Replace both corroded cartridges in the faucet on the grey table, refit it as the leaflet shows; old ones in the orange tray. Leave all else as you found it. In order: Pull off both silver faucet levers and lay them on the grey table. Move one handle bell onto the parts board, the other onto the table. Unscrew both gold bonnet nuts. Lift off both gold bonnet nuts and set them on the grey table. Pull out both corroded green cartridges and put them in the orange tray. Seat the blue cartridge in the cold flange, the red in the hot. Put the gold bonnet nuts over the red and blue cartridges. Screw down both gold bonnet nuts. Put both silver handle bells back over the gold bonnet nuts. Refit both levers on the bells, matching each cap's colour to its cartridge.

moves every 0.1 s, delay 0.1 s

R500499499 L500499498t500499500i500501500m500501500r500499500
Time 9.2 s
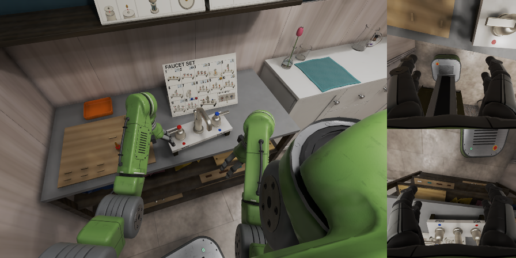C554 R544671334500600500411500454126t518426647i518574647m482574647r482426647e535633262 L457671352500600500589500546126t518574647i518426647m482426647r482574647e452629278 E473554

R497500503500497500500t500506500i500494500m500494500r500506500 L497496495502498499500t500494500i500506500m500506500r500494500
R492500509500492500500t500512500i500489500m500489500r500511500 L494491490505496498500t500488500i500512500m500512500r500488500
R480500516500483500500t500511500i500489500m500489500r500511500e502495514 L487483481509492496500t500489500i500511500m500511500r500489500e497508491
R465501522501473500500t500509499i500490499m500490499r500510499e502492519 L480475471514487494500t500491500i500511500m500511500r500489500e488525462
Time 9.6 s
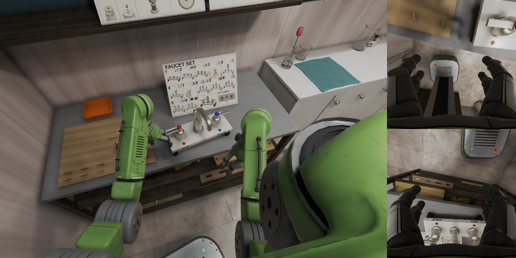C554 R540671338500600499418500443110t518437647i518563647m482563647r482437647e536633265 L455667348503600507586494551109t518563647i518437647m482437647r482563647e450633272 E473554

R452500516501467500500t500506500i500489500m500489500r500511500e500492515 L474473461519485494500t500494500i500511500m500511500r500489500
R445499503501464500500t500505500i500489500m500489500r500511500e499493508 L471477454521484495500t500495500i500511500m500511500r500489500
R499499498500500500500t500505500i500488500m500488500r500512500e500500501 L499499498500500500500t500495500i500511500m500511500r500489500
Rt500507500i500489500m500489500r500511500 Lt500493500i500511500m500511500r500489500
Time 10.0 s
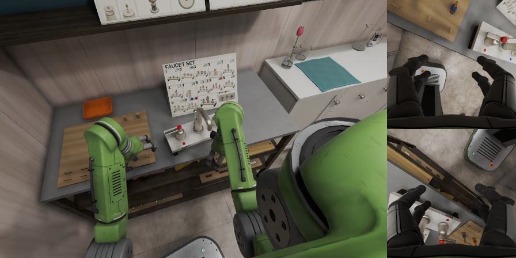C554 R527671343501600500440500420089t518445647i518550647m482550647r482450647e537630271 L448659339506596527577478561089t518555647i518450647m482450647r482550647e448642259 E473554

Rt500508500i500489500m500489500r500511500 Lt500492500i500511500m500511500r500489500
Rt500508500i500488500m500488500r500512500 Lt500491500i500511500m500511500r500488500
Rt500509500i500488500m500488500r500512500 Lt500491500i500512500m500512500r500488500
Rt500509500i500495500m500495500r500505500 L499498496t500491500i500505500m500505500r500495500
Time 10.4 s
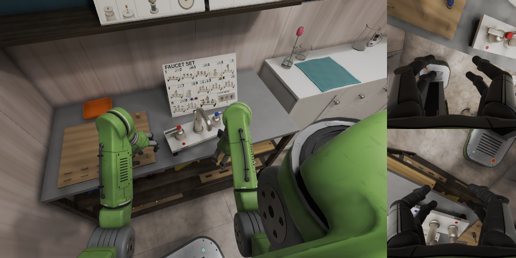C554 R530672343500600499434499425068t518454647i518538647m482538647r482462647e535631269 L449661341505598521579483559068t518546647i518462647m482462647r482538647e447639260 E473554

Rt500509500i500495500m500495500r500505500 L496496491502498499500t500492500i500505500m500505500r500495500
Rt500511500 L491493484505494498500t500490500
Rt500508499i500486497m500486497r500514497 L482490472509488497500t500492499i500515497m500515497r500486497
Rt500501500i500499500m500499500r500501500 L473488459513482496500t500498500i500501500m500501500r500499500
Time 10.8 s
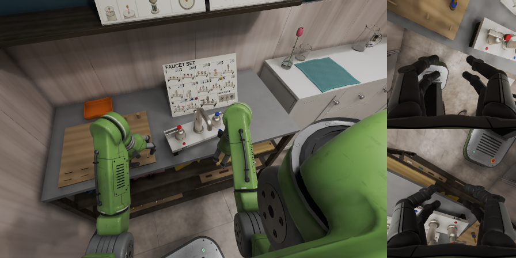C554 R530672343500600499434500425049t518466647i518531647m482531647r482469647e536631269 L447659337506596527575478563049t518534647i518469647m482469647r482531647e447641258 E473554

Rt500504499i500497499m500497499r500503499 L468490449514478496500t500495499i500504499m500504499r500496499
Rt500501500i500506501m500506501r500494501 L465495444513476498500t500499500i500494501m500494501r500506501
L466499446510476500500
L468500449507477501500e513500440
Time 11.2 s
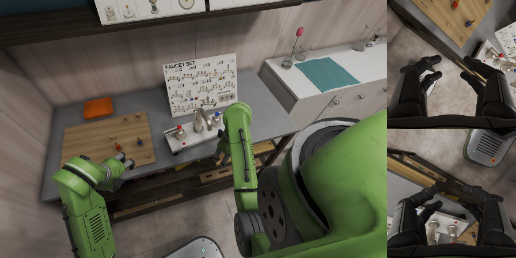C554 R530672343500600499434500425043t518470646i518529646m482529646r482471646e536631270 L433656317498589546550461577043t518530646i518472646m482472646r482528646e447648233 E473554

L475500460504481501500
L483501474502487501500
L491502486501492501500
hold
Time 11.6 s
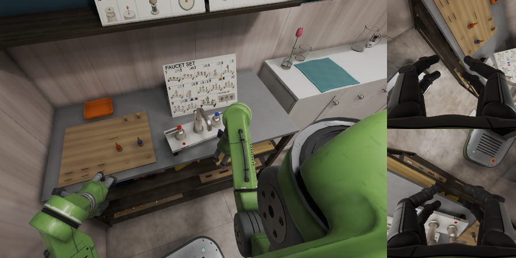C554 R530672343500600499434500425046t518469646i518531647m482531647r482469647e536631270 L423656302486586550531456584046t518531646i518469647m482469647r482531647e452649214 E473554

L499500499
hold
hold
hold
hold
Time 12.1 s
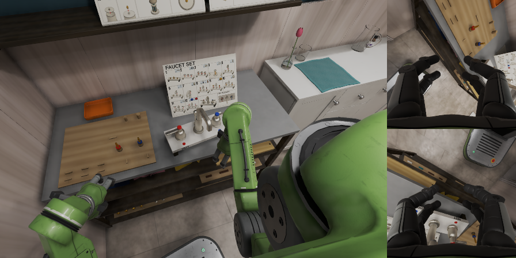C554 R530672343500600499434500425046t518469646i518531647m482531647r482469647e536631270 L423656301484585550530456585046t518531646i518469647m482469647r482531647e452648212 E473554

L501499498
hold
hold
L500499498
L501494497503498500500
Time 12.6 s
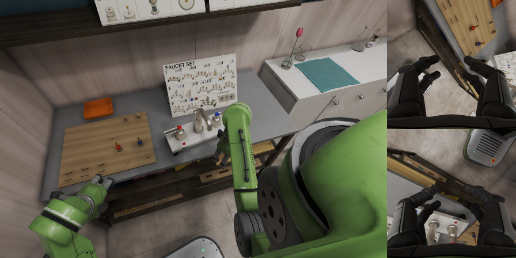C554 R530672343500600499434500425046t518469646i518531647m482531647r482469647e536631270 L423656301484585550530456585046t518531646i518469647m482469647r482531647e452648211 E473554

L501488495506497500500
L501486495506496500500
L501487495506496499500
L501492497
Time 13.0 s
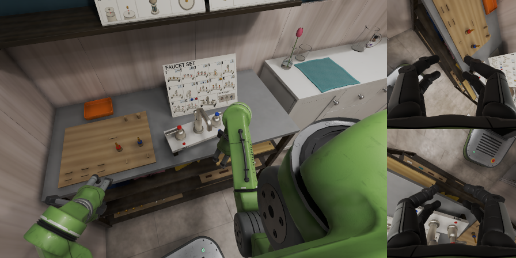C554 R530672343500600499434500425046t518469646i518531647m482531647r482469647e536631270 L423651300482581555525449582046t518531646i518469647m482469647r482531647e454646207 E473554

hold
hold
hold
hold
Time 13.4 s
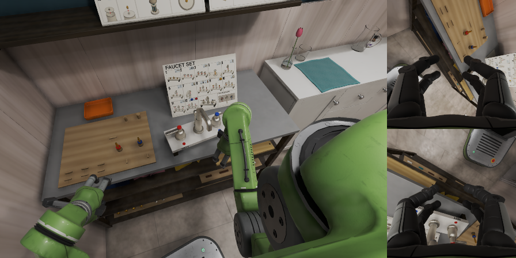C554 R530672343500600499434500425046t518469646i518531647m482531647r482469647e536631270 L423650300482581556525448582046t518531646i518469647m482469647r482531647e454646206 E473554

L502502495497497499500e499497499
L504506489493492497500
L507512481487486494500
L510517474482481491500
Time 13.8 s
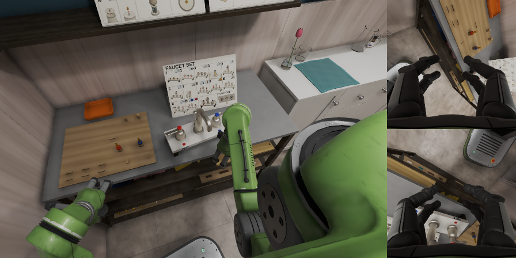C554 R530673343500600499434500425046t518469646i518531647m482531647r482469647e536632270 L425654295480587545513456589046t518531646i518469647m482469647r482531647e453646207 E473554

L511518470479478488500
L511519469479477485500
L511518472481479485500
L509516474484483486500
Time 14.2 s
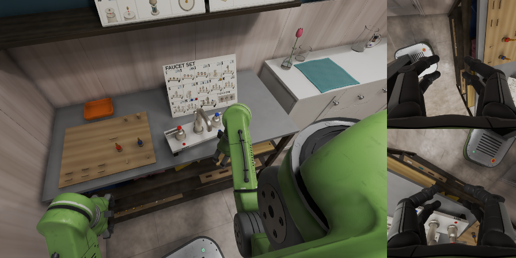C554 R530673343500600499434500425046t518469646i518531647m482531647r482469647e536632270 L429661283488598517481481596046t518531646i518469647m482469647r482531647e452643209 E473554

L506511480489488490500
L503507488494493493500
L502503495497497497500
L501500498499499499500
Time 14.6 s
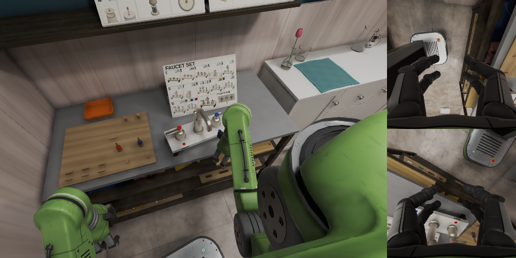C554 R530673343500600499434500425046t518469646i518531647m482531647r482469647e536632270 L432666276500600501464499593046t518531646i518469647m482469647r482531647e453633207 E473554

hold
hold
hold
B501496500
B503488501
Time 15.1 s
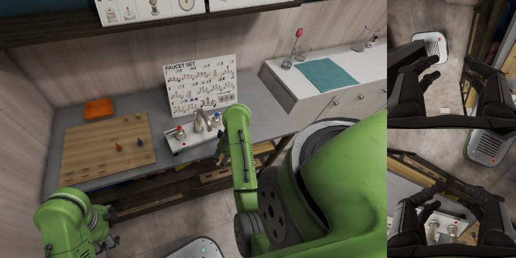C554 R530673343500600499434500425046t518469646i518531647m482531647r482469647e536632270 L432666275500600501464500593046t518531646i518469647m482469647r482531647e454632207 E473554

L501500501 B505479502
R504501502 B507471502
B509464503
B511457503
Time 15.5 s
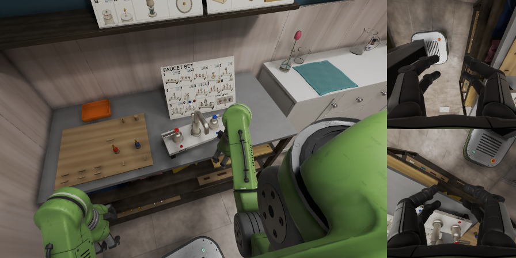C554 R531673344501600500434500425046t518469646i518531647m482531647r482469647e539632273 L433666276501600501464499593046t518531646i518469647m482469647r482531647e457632210 E473554

B512451504
B513446504
B514443505
B515439505
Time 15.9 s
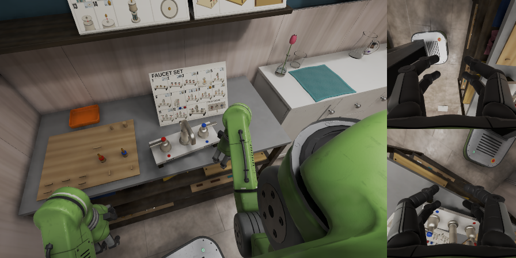C554 R530673343500600500434500425046t518469646i518531647m482531647r482469647e539632272 L432666276500600501464499593046t518531646i518469647m482469647r482531647e456632209 E473554

B516437505
B516437505
B516437505
B515439504
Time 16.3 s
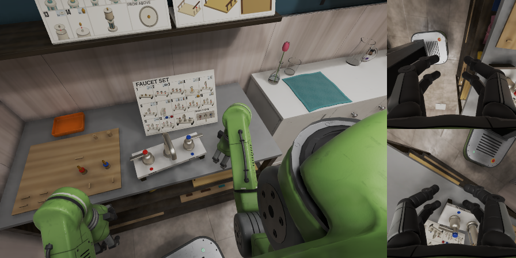C554 R530673343500600499434500425046t518469646i518531647m482531647r482469647e539632272 L432666276500600501464500593046t518531646i518469647m482469647r482531647e456632209 E473554

B514442504
B513446504
B512451504
B511458504
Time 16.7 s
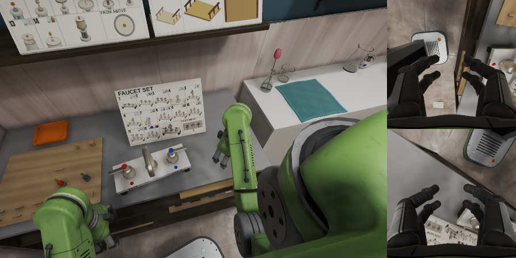C554 R530673343500600499434499425046t518469646i518531647m482531647r482469647e537632271 L432666275500600500464500593046t518531646i518469647m482469647r482531647e455632208 E473554

B509464503
B507471502
B505479501
B503488501
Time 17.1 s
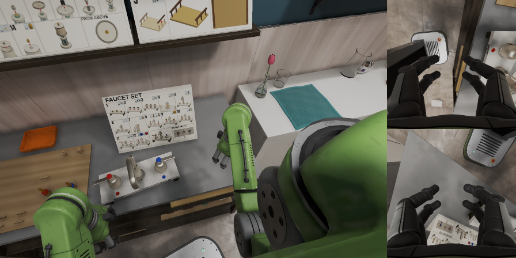C554 R529673343500600499434499425046t518469646i518531647m482531647r482469647e535631269 L432666275500600500464500593046t518531646i518469647m482469647r482531647e453632206 E473554

hold
hold
hold
hold
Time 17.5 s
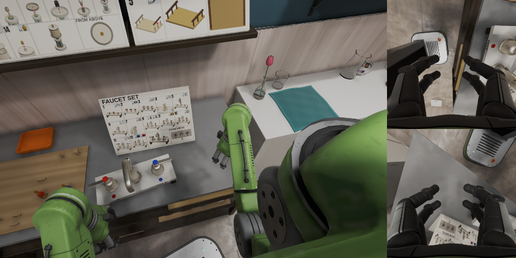C554 R529673343500600499434500425046t518469646i518531647m482531647r482469647e535631269 L432666275500600501464500593046t518531646i518469647m482469647r482531647e453632206 E473554

hold
hold
R502501500 L502501500
R500506499e500506500 L500506499e500506500
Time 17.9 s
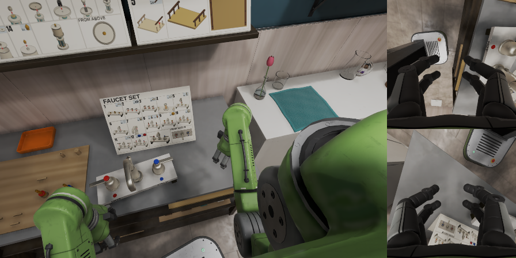C554 R530673343500600499434500425046t518469646i518531647m482531647r482469647e536632270 L432666276500600501464500593046t518531646i518469647m482469647r482531647e454632207 E473554

R499514499e500514500 L499514499e500514500
R499521499e500521500 L499522499e500521500
R500525499e500524500 L500526499e500526500
R501525500e500524500 L500525500e500526500
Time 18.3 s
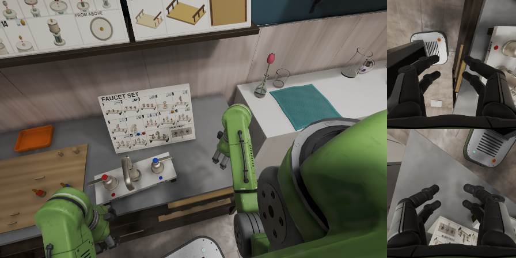C554 R530674343500600499434500425046t518469646i518531647m482531647r482469647e536632270 L432667276500600501464500593046t518531646i518469647m482469647r482531647e454632207 E473554

R501524500e500523500 L501523500e500523500
R500519500e500521500 L501519499e500519500
R500511499e499516501 L501511499e500513500
Re500507501
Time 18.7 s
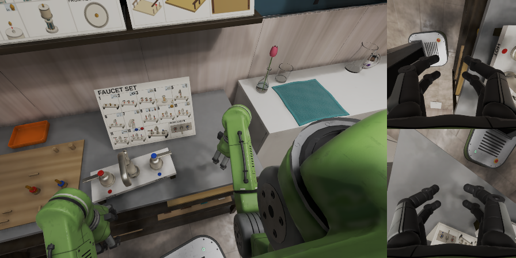C554 R530674343500600499434500425046t518469646i518531647m482531647r482469647e536633270 L432667276500600501464500593046t518531646i518469647m482469647r482531647e453633207 E473554

L499500499
hold
hold
hold
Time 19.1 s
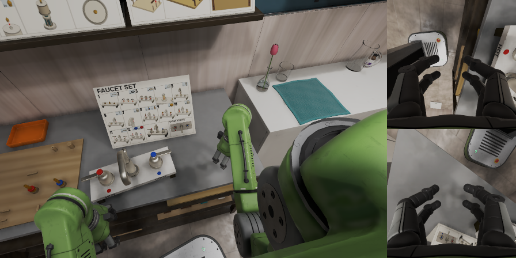C554 R530674343500600499434500425046t518469646i518531647m482531647r482469647e536633270 L432667276500600501464500593046t518531646i518469647m482469647r482531647e454633207 E473554

E509500
E533501
E565503
E593504
E605504
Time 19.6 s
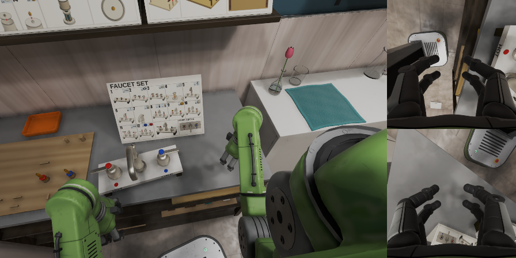C554 R547674337500600499423500437046t518469646i518531647m482531647r482469647e541632263 L439667286500600501479500598046t518531646i518469647m482469647r482531647e450633215 E482554

E596503
E568502
hold
hold
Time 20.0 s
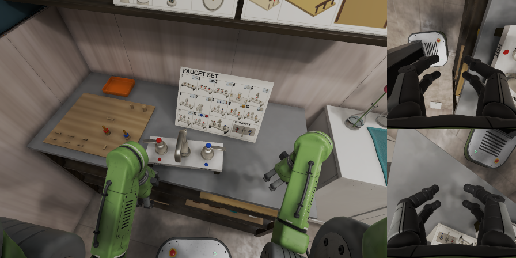C555 R579674313500600499405500468046t518469646i518531647m482531647r482469647e548632247 L461667303501600500515500599046t518531646i518469647m482469647r482531647e446632233 E503555

hold
hold
hold
hold
R500498507500497500500 L500495500
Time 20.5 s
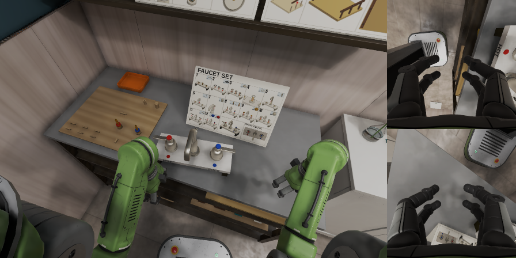C555 R583674309500600499404500473046t518469646i518531647m482531647r482469647e549632244 L465667305501600500520500598046t518531646i518469647m482469647r482531647e446632236 E506555

R499496517500493500500 L500489502
R496492531501487500500 L500481509
R491488542501482500500 L501476519500500499500
R481483546502480501500 L502476529
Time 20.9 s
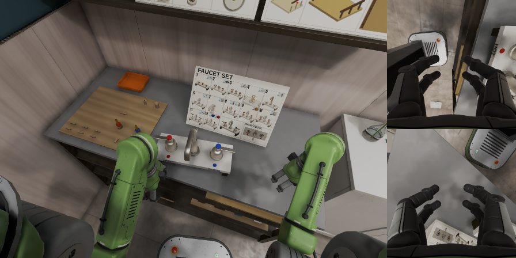C555 R583672316500600500407500463046t518469646i518531647m482531647r482469647e552631250 L465662307501600500520499598046t518531646i518469647m482469647r482531647e446628238 E506555

R471480543502479501500 L502479537500500499500
R463478536502478501500 L501484541500500499500
R458477529502478501500 L501488543500500499500
R454477523502478501500 L502491543501500498500
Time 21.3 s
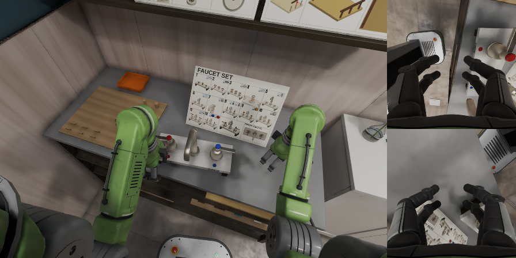C555 R569663336499600501426500433046t518469646i518531647m482531647r482469647e553625265 L465653324502600499520501598046t518531646i518469647m482469647r482531647e451617256 E506555

R451479518501478501500 L502493543
R449482514501478502500 L502496544501500499500
R447485512501478502500 L502499544501500499500
R447490509501479502500 L502502542501500499500e504498539
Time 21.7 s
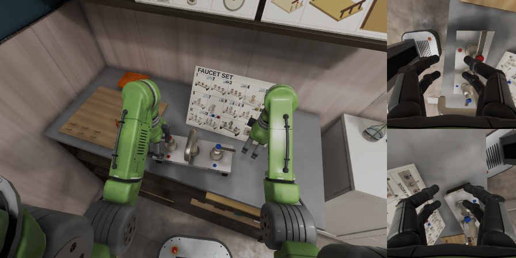C555 R548655343497600502452500412046t518469646i518531647m482531647r482469647e548619271 L466651343504600498520501598046t518531646i518469647m482469647r482531647e453615275 E506555

R450494506501480502500 L502505537501500499500e503497533
R460500502501484502500 L502508527e502499523
R472505500500489502500 L501510517e501502513
R486508499500494501500e497502504 L501510507e500504505
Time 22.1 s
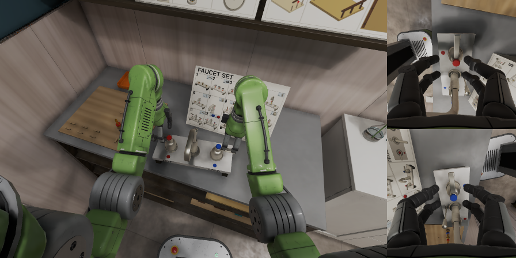C555 R529653345495600501477500403046t518469646i518531647m482531647r482469647e543619274 L467653356505600497521502598046t518531646i518469647m482469647r482531647e455613285 E506555

R496509499 L501508501e500505500
R500506498 L501505499501500499500e499504499
hold
hold
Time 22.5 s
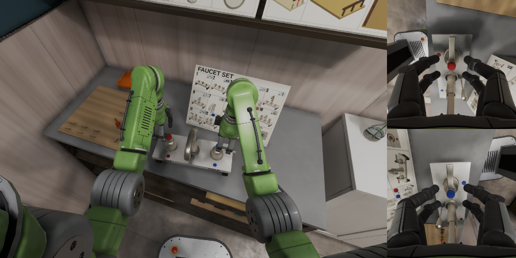C555 R526655346495600501480500402046t518469646i518531647m482531647r482469647e543619274 L467655358506600498521500598046t518531646i518469647m482469647r482531647e454613285 E506555

L500500499
hold
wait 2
R500499498
hold
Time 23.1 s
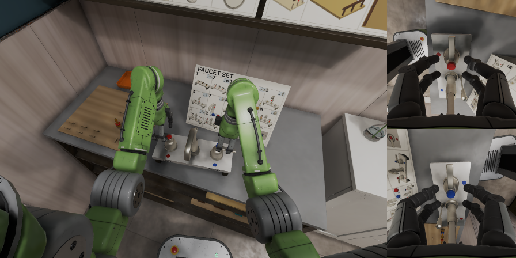C555 R526655346494600501480500402046t518469646i518531647m482531647r482469647e543619274 L467655358506600499521500598046t518531646i518469647m482469647r482531647e454613285 E506555

hold
hold
R501507500t500504500i500495500m500495500r500505500 L500506499t500495500i500505500m500505500r500495500
R501515501e501505499 L500514498500499500500
R501522501t500504500i500495500m500495500r500505500e501509498 L500521498t500495500i500505500m500505500r500495500e500506499
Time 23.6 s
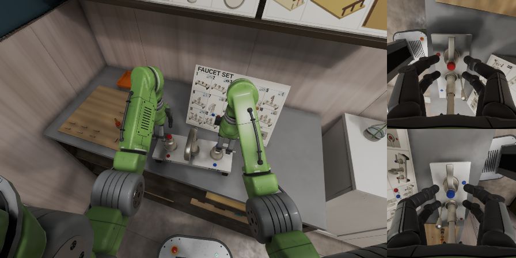C555 R526657346494600501480500402042t518471646i518529647m482529647r482471647e543620273 L467657358506600498520500598041t518528646i518471647m482471647r482529647e454615285 E506555

R500524500500501500500t500504500i500495500m500495500r500505500 L500523499501499500500t500495500i500505500m500505500r500495500
R500520499t500504500i500495500m500495500r500505500 L501519499t500495500i500505500m500505500r500495500
R500513499t500504500i500495500m500495500r500505500 L501513498t500495500i500505500m500505500r500495500
R500507499t500504500i500495500m500495500r500505500 L500506498t500495500i500505500m500505500r500495500
